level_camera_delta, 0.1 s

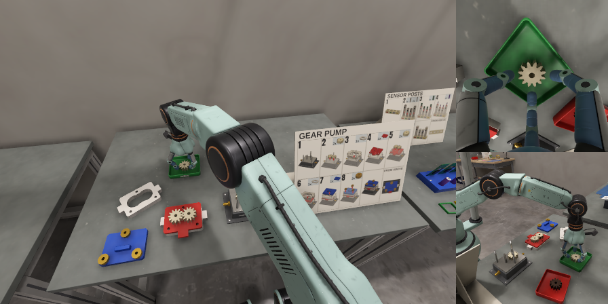R -174 583 520, 0 100 0, 91 0 40, 53, tips 0 -41 147, 36 21 147, -18 10 147. Base. Camera 619, 0 70 71, 100 0 0

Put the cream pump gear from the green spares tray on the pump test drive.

R501512500500501500500i500500500m500500500
